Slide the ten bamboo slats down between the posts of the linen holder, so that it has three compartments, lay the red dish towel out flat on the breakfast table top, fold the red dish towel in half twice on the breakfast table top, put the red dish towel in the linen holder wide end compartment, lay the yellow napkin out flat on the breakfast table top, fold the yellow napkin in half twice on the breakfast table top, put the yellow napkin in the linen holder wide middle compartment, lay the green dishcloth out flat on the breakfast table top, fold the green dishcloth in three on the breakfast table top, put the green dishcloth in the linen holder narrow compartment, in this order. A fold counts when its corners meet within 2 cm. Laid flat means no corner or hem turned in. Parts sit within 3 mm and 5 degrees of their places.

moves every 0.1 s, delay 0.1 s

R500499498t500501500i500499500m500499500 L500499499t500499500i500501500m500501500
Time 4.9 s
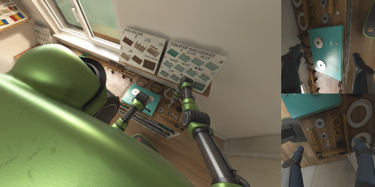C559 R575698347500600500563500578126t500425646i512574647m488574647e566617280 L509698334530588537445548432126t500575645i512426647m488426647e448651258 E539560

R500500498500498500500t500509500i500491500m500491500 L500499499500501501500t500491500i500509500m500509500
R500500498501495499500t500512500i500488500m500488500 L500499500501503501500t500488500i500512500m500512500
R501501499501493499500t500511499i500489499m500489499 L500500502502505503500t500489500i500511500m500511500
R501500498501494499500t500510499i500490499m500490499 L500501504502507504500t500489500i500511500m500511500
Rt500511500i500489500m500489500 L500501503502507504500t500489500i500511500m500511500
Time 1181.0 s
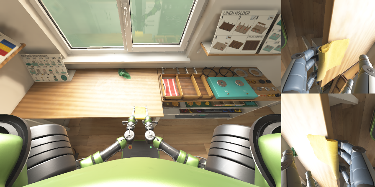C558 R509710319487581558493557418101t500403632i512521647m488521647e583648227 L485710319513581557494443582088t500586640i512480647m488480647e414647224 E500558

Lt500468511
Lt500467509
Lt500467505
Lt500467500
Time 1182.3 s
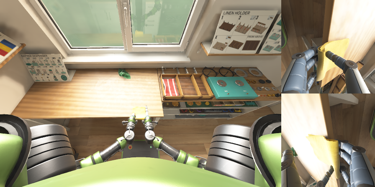C558 R509710319487581558493557418101t500403632i512521647m488521647e583648227 L485710319513581557494443582004t500502642i512480647m488480647e414647224 E500558

Rt500518511m500499500
hold
Rt500527511
Rt500532510
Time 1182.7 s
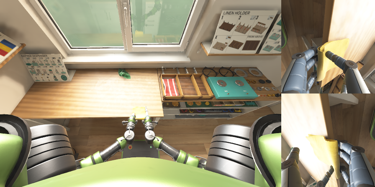C558 R509710319487581558493557418085t500418642i512520647m488520647e583648227 L485710319513581557494443582004t500501642i512480647m488480647e414647224 E500558

Rt500533508
Rt500533503
Rt500533499
Rt500533496
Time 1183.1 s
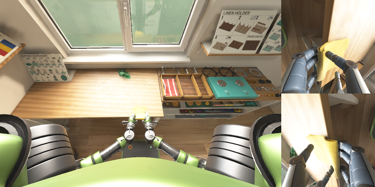C558 R509710319487581558493557418046t500456653i512519647m488520647e583648227 L485710319513581557494443582004t500501642i512480647m488480647e414647224 E500558

Rt500527493
Rt500519492
Rt500512493
hold
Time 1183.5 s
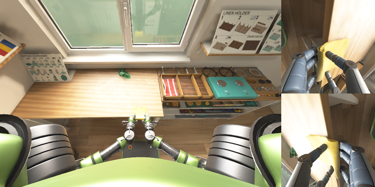C558 R509710319487581558493557418013t500490648i512519647m488520647e583648227 L485710319513581557494443582004t500501642i512480647m488480647e414647224 E500558

hold
hold
R500501495t500495503i500498500m500498500 L500501495t500506504i500502500m500503500
R500501491t500498503i500495500m500495500 L500502491t500503504i500506500m500506500
R500501490 L500502490t500501503
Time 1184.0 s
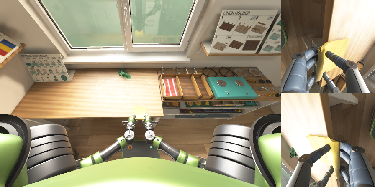C558 R509710319487581558493557418005t500497643i512519647m488519647e583648227 L485710318513581557494443582005t500503643i512481647m488481647e414647224 E500558

Rt500503501i500495500m500495500 Lt500497501i500506500m500506500
Rt500504501i500495500m500495500 Lt500496500i500506500m500506500
Rt500503500i500495500m500495500 Li500506499m500507499
Ri500494500m500494500 Lt500498499i500508499m500508499
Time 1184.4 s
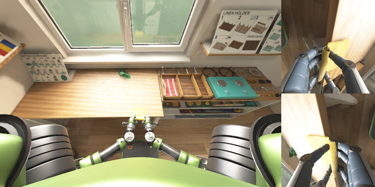C558 R509710316488581558493557418000t500497646i512514647m488514647e584647227 L485711316513581557494443582001t500504646i512486648m488486648e412647224 E500558

Ri500493499m500493499 Li500508499m500509499
Ri500492499m500492499 Li500508499
Ri500492499m500492499 Li500509498m500510498
Ri500491499m500492499 Li500505498m500506498
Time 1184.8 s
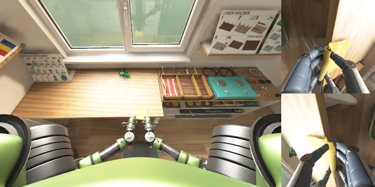C558 R509710316488581558493557418000t500495647i512512648m488511648e584647227 L485711316513581557494443582000t500507647i512489649m488490649e412647224 E500558

Ri500495498m500495498 Lt500484492i500513494m500514494
Rt500516492i500487494m500487494 Lt500473484i500522489m500522488
Rt500527484i500478489m500479489 Lt500466478i500528485m500528484
Rt500533477i500472484m500472484 Lt500467478
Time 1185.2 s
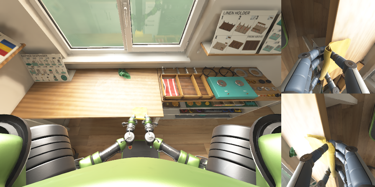C558 R509710316487581558493557418000t500494647i512510648m488509648e584647227 L485711316513581557494443582000t500506647i512490648m488491648e412647224 E500558

Rt500532478i500473485m500473485
L500500500
hold
R500495500 L500495500
R500489500 L499489500
R500479503 L499479503
R500471506 L498472507
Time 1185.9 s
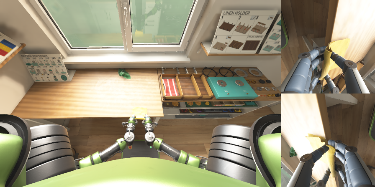C558 R509709316487581558493557418000t500496646i512508648m488509647e585647227 L485710316513581557494443582000t500506647i512490648m488491648e412646224 E500558

R500465509 L498466510
R501462511 L498462513
R501459516 L498460517
R502457523 L498458521
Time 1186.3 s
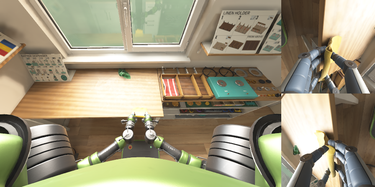C558 R509700319487581557493557418000t500496646i512508648m488509647e585647225 L485700319513581557494443582000t500506647i512490648m488491648e412646222 E500558

R501456530 L499456528
R501455536 L500454534
R500456540 L500454539
R501458541 L501456541
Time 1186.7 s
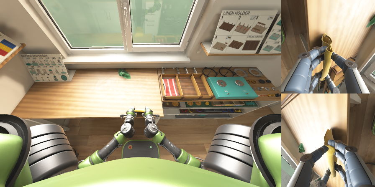C558 R509686327487581557493557418000t500496646i512508648m488509647e579648224 L485687327513581557494443582000t500506647i512490648m488491648e417647220 E500558

R501461539 L501459540
R501463537 L502463538
R500466534 L501467535
R499469532 L500470533
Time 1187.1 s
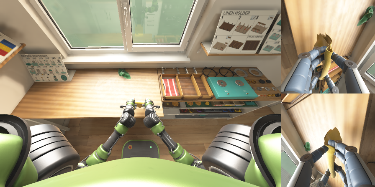C558 R509674339487581557493557418000t500496646i512508648m488509647e569651227 L485674339513581557494443582000t500506647i512490648m488491648e428651225 E500558

R500473530 L500473530
R501476528 L500476528
R502481523 L500481523
R502486518 L500487518
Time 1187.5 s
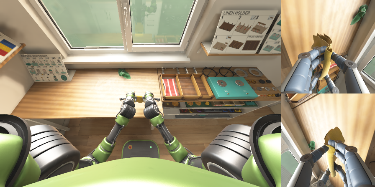C558 R509665349487581557493557418000t500496646i512508648m488509647e562653234 L485665349513581557494443582000t500506647i512490648m488491648e435653232 E500558

R501491510 L500492511
hold
hold
hold
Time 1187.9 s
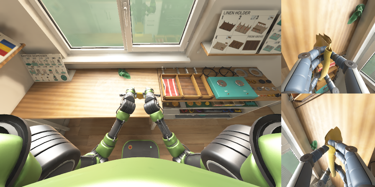C558 R509662354487581557493557418000t500496646i512508648m488509647e558654238 L485662354513581557494443582000t500506647i512490648m488491648e438654236 E500558

hold
hold
hold
hold
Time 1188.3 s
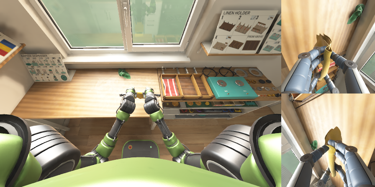C558 R509661354487581558493557418000t500496646i512508648m488509647e558654238 L485662354513581557494443582000t500506647i512490648m488491648e439654237 E500558

hold
hold
hold
hold
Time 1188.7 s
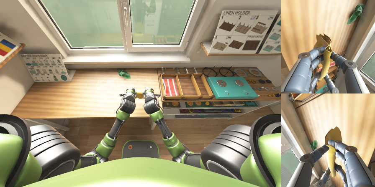C558 R509661354487581558493557418000t500496646i512508648m488509647e558654238 L485662354513581557494443582000t500506647i512490648m488491648e439654237 E500558

hold
hold
hold
hold
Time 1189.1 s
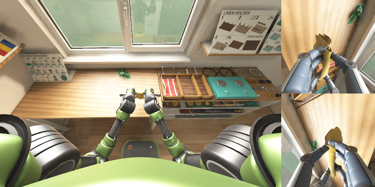C558 R509661354487581558493557418000t500496646i512508648m488509647e558654238 L485662354513581557494443582000t500506647i512490648m488491648e439654237 E500558

hold
hold
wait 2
B501497500
B502490500
